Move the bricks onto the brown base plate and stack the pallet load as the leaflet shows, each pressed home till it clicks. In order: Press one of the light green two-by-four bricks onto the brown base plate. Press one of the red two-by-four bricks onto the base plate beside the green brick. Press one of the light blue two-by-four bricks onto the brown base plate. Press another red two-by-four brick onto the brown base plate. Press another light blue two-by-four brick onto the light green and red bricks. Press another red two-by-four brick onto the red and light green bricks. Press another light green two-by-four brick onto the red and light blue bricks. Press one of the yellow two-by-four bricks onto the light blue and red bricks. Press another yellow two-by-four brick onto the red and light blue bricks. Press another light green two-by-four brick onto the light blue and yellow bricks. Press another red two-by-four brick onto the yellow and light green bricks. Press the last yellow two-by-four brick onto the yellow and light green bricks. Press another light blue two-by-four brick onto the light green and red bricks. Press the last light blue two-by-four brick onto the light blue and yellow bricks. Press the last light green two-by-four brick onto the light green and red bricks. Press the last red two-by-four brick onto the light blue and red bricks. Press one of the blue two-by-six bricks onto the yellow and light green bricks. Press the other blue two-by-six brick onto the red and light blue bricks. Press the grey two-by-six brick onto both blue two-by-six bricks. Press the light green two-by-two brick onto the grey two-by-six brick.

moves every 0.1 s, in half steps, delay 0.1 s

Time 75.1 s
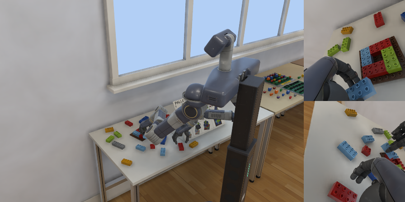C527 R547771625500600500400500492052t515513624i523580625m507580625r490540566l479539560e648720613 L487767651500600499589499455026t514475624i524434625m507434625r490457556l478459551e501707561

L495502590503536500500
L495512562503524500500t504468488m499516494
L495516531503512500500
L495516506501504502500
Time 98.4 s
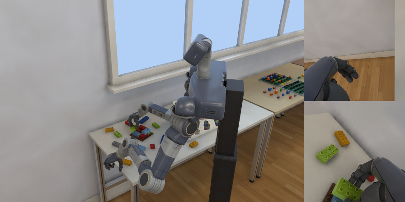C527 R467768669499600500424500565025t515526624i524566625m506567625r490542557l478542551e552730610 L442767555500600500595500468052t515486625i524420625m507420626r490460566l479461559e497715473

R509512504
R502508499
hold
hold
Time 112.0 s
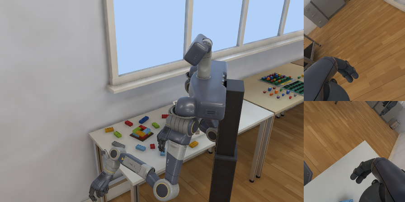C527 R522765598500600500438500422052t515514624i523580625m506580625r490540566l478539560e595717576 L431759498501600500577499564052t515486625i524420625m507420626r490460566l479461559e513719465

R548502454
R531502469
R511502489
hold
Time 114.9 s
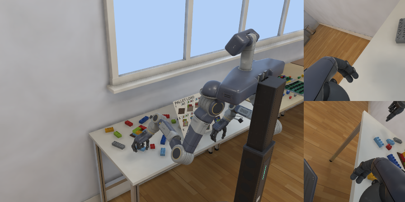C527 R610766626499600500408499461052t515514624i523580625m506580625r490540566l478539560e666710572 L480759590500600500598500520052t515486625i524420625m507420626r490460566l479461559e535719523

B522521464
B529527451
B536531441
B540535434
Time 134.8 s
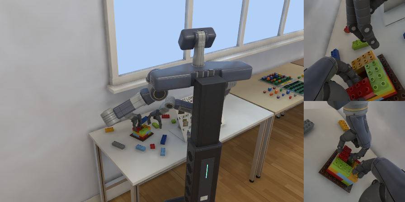C527 R502753651500600500421500562082t515499625i524595626m507595626r490540566l479539559e598728635 L470767663501600500447500415026t517475624i524435625m506434625r490457556l478458551e441689571

L501502496499512502500
L501502496500510500500
L501504496
L501508498t501466487
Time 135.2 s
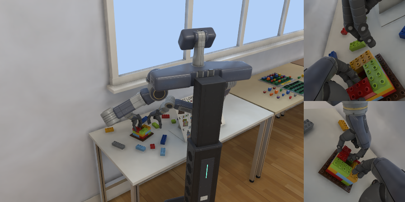C527 R502753652500600500421500562082t515499625i524595626m507595626r490540566l479539559e598728635 L470767663500600500442500419026t517475624i524435625m506434625r490457556l478458551e441689572

L502512499
hold
hold
hold
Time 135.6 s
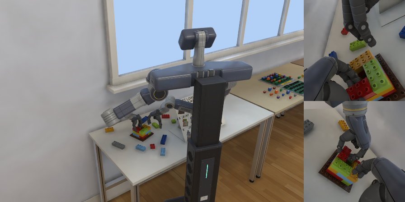C527 R502753651500600500421500562082t515499625i524595626m507595626r490540566l479539559e597728635 L470767663501600500442501418026t517475624i524435625m506434624r490457556l478458551e441690572

L501510496
Lt499474491i498513496m500511495
L501504496t500491498i499504499m500504499
L501500496t500501500i500499500m500499500
L501498498t500502500i500498500m500498500
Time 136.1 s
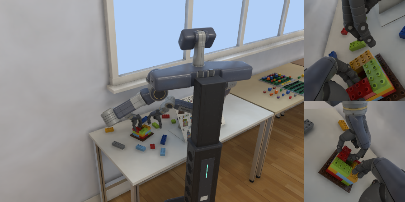C527 R502753652500600500421500562082t515499625i524595626m507595626r490540566l479539559e597728635 L470767663500600500442500419028t517476624i523434625m506432625r490457556l478458551e441690572

L501494498t500503500i500497500m500497500e495490503
L502474499t500504500i500497500m500497500
L503454497t499510500i500489500m500489500r500502503l500501504
L498462491i500489500r500503504l500501503
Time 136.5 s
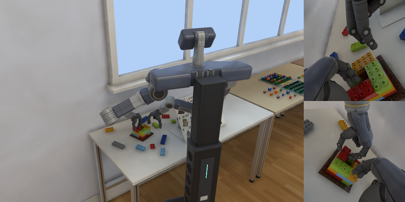C527 R502753652500600500421500562082t515499625i524595626m507595626r490540566l479539559e598728635 L470762663500600500442500419040t517482625i524428626m506427625r490458557l478459552e439686571

L492482483t499506500r500502506l501502506
L483496472t499502500l500500503
L477502464t499500500l500500503
L485508473r500500502
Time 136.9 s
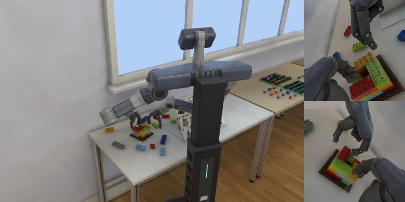C527 R502753652500600500421500562082t515499625i524595626m507595626r490540566l479539559e598728635 L466760657500600500442500419053t515487624i524420626m506420625r490460563l478460557e441685565

L494516486r500500502l501500502
L500522494r500500502
L502524499r500500502
L502522501m500500501l500501501e500508506
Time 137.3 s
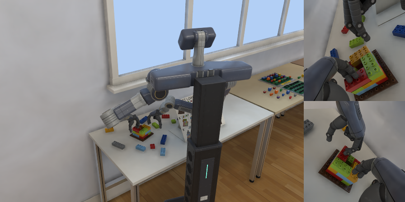C527 R502753652500600500421500562082t515499625i524595626m507595626r490540566l479539559e598727635 L465764656501600501442501419051t515487624i523422625m506420624r490460565l479460559e442687564

L501528498
L499526496
Li500496501m501498502
L499522496i501495501m501497502
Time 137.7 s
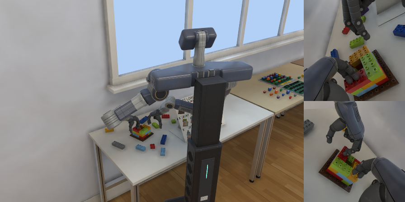C527 R503753651500600500421500562082t515499625i524595626m507595626r490540566l479539559e597728635 L466765656502600503442503418050t515487624i523423625m506422624r490460566l478461560e443688563

Li501494501
R503500497500498500500t500503500i500497500m500496500 L499518496m501496502
R510498472500488500500t500511500i500490500m500488500 L501502496i500493501
R518500443500478500500t500511500i500490500m500488500 L496482499493498504500i500493501
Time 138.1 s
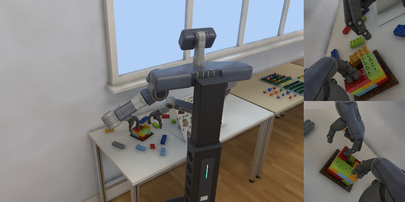C527 R503753649500600500419500558073t515503625i524591626m507590626r490540566l479539559e599728634 L465765656502600502442503419052t515487624i524421625m507420625r490460566l478461560e443688563

R523508423499472502500t500510500i500490500m500494500 L478470512495486503500m500497502
R529520412499468502500t500503500i500497500m500495500 L451468526498472501500i500499500m499500500
R531536405500466500500t500503500i500496500 L423488537499456502500i500503499m499502499e489486518
R528548406500466500500t500501500i499499500m500498500 L404512548499444502500e489496530
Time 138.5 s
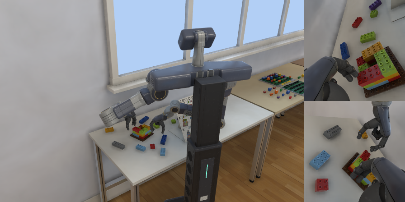C527 R509757630500600500407500538055t515511625i524582626m507581626r490540566l479539559e608731622 L454760661500600500460500408054t515487624i524417626m506418626r490460566l478461560e440684565

R528554408500466500500t501513498i499493499m500494498r500500499l500501499 L394526553500440500500i500502500e491506541
R527554412500468500500t500503499i500498499m500498499r500500501l500501500 L391528557500440500500i500501500
R522546429500474500500t500498500i501500500m500501500r500500501l500500501 L391528555499440502500
R518534449500480500500i500503500 L398526552501440502500
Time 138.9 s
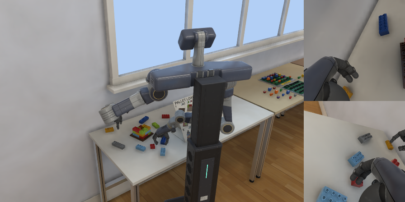C527 R513768613500600500401500517045t516518624i524578625m507578624r490540566l479539559e615730611 L433765672501600499499499400053t515487624i524419625m506419626r490460566l478461560e439685573

R512520472 L415526543501450502500
L438522530501464502500e501508548
L466512517501480502500
L491504504
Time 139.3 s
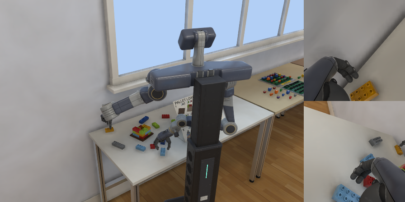C527 R515771609500600500401500511052t515513624i523581625m507580625r490540566l479539560e619729607 L416771681501600500532500405053t515487624i524420625m506419625r490460566l478461560e438687586

hold
hold
hold
hold
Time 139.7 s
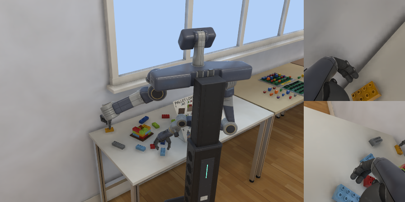C527 R515771609500600500401500511052t515513624i523581625m507580625r490540566l479539560e618729607 L416771681500600500533500405053t515487624i524420625m506419625r490460566l478461560e438688586

R502516501t500506500i500495500m500495500 L502516501t500495500i500505500m500505500
R500532500 L502532499
R501534498i500495500m500495500 L502534499t500495500i500505500m500505500
R502528501t500504500i500496500m500495500 L501526498t500496500i500505500m500505500
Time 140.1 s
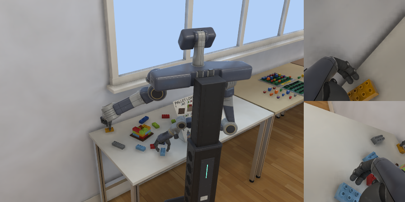C527 R515776609500600500401500511043t515518624i523576625m507576625r490540566l479539560e619729607 L416776681500600500532500405044t515483625i524424625m506424625r490460566l478461560e439690587

R502516499t500504500i500496500m500495500 L501514498t500496500i500505500m500505500
R502504499t500504500i500496500m500495500 L502502499t500496500i500505500m500505500
Rt500504500i500496500m500495500 Lt500496500i500505500m500505500
Rt499504500i500496500m500495500 Lt500495500i500505500m500505500
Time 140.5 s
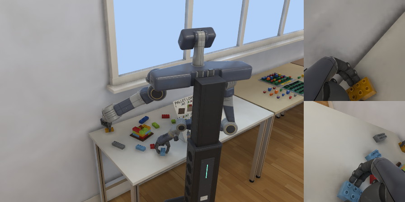C527 R515779609500600500401500511032t516523624i523571625m507569625r490540566l479539560e619729606 L416779681500600500532500405032t515478625i524431625m506431626r490460566l478461560e441692588

Rt499504500i500496500m500495500 Lt500495500i500505500m500505500
Rt500499500i500496500m500501500 L502498499500502500500t500499500i500501500m500501500
Ri500496500 Lt501487496i499506498m500506497r500500499l501500499
Rt500509498i500498499m500496498r500500499 Lt502474492i498511497m500511495r500500497l501500497
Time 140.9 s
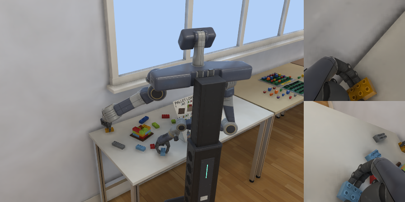C527 R515779609500600500401500511030t515522625i523567625m507568626r490540566l479539560e619729606 L416779681500600500532500405029t515477625i524433626m506433626r490460566l478461560e441692588

R500496500t502523494i499493498m499489497r500500497l500500498 Lt503466487i498516495m499516493
R492474514500504500500t503534488i498487496m499484494l501500497 Lr500500497l501500497
R481452532500508500500t504534487i498485495m499483493r500500497 Li498517494m499517493r500500497
R463446556500514500500i498484495m499482493r500500497l501501497 Lr500500497l500500498
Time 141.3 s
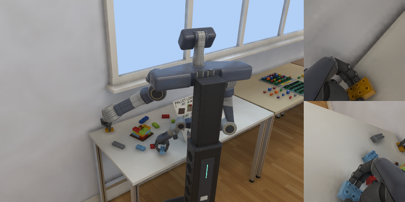C527 R512773612500600500401500514026t515526624i523567625m506567625r490540563l479539557e616730610 L416779681500600500532500405026t515474624i524434625m505434625r490460562l479461556e441692588

R452452576500520500500t503532488r500500497 Lr500500497l500500498
R447456585500522500500r500500497l500500498
R445456584500522500500r500500497l500500498 Lt503467487r500499497l500499498
R445454586499522502500
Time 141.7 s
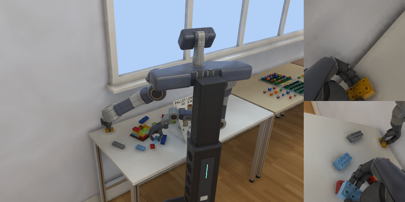C527 R501763630501600500404500529025t516526624i523567625m506566625r490540560l479540554e602729629 L416779681500600500532500405026t515474624i524434625m505434625r491460559l479460553e441692588

R445456586499522502500r500501498l500501498
R445456584500522500500 Lr499499499l500499499
R445456584502522501500
R445458586502522501500t502533487r499501498l500501499
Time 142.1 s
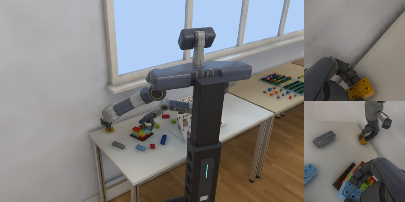C527 R488754650500600500411500545025t516526624i523567625m506566625r490541558l479541552e587723643 L416779681500600500532500405026t515474624i524434625m505434625r490459557l478459552e441692588

R445462586500522500500 L502498499r500499499l500499499
R445476586499524502500
R448498583501522502500r500502499l500501499
R465532559502514501500
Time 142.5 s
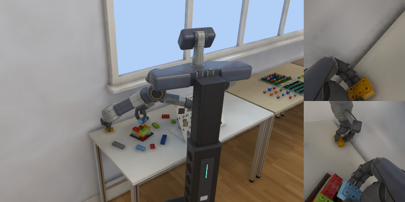C527 R475749669501600500420501560025t515526624i523567625m506567625r490542556l478542551e574713651 L416779681500600500532500405026t515474624i524434625m505434625r490458556l478458551e441692588

R483558531502508501500
R495564511501504502500
R502556501
R505540497
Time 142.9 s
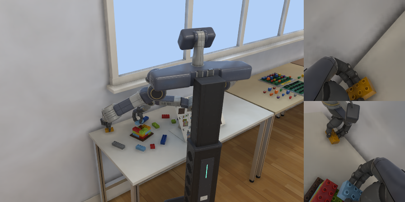C527 R472762673500600500422500563025t515526624i523567625m506567625r490543556l478542551e571712649 L416779681500600500532500405026t515474624i524434625m505434625r490458556l478458551e441692588

R504522499
R504510499
hold
hold
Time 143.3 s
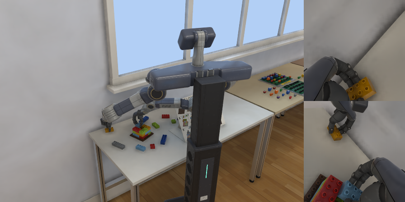C527 R472765673500600500422500563025t515526624i523567625m506567625r490543556l478542551e572713649 L416779681500600500532500405026t515474624i524434625m505434625r490458556l478458551e441692588

hold
R502498499t501532488m500482492
hold
R502496499
hold
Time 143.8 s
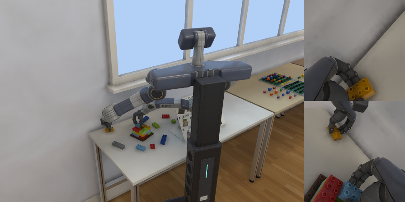C527 R472765673500600500422500563025t514526624i523567625m507567625r490543556l478542551e572713649 L416779681500600500532500405026t515474624i524434625m505434625r490458556l478458551e441692588

hold
hold
R504500495
R505502491
R504504493
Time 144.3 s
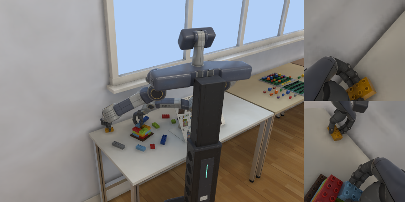C527 R472765673500600500422500563025t514526624i523566625m507567625r490543556l478542551e572713649 L416779681500600500532500405026t515474624i524434625m505434625r490458556l478458551e441692588

R503504497
R502506499
R502510499e496496505
hold
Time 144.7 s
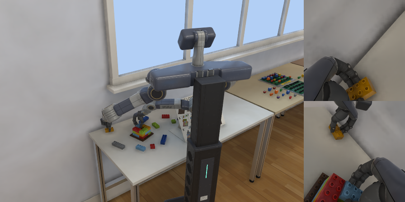C527 R472767672500600500422500563025t514526624i523566625m507566625r490543556l478542551e572713649 L416779681500600500532500405026t515474624i524434625m505434625r490458556l478458551e441692588

hold
R502502499t502525492i499489497m499486495
R502498499t501509498i500496499m500495498
Rt500499500i500501500m500501500
R502494499t500498500i500502500m500502500
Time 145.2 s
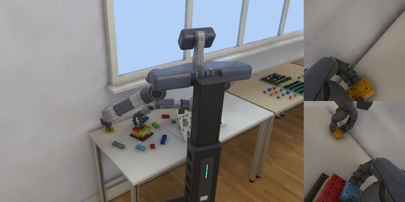C527 R472767672500600500422500563027t515525624i523567625m507567625r490543556l478542551e572713649 L416779681500600500532500405026t515474624i524434625m505434625r490458556l478458551e441692588

R503478497t500497500i500503500m500503500
R502464499t500497500i500504500m500504500
R498470506t500489500i500512500m500511500r500498504l501498503
R494484515i500509500l501497504
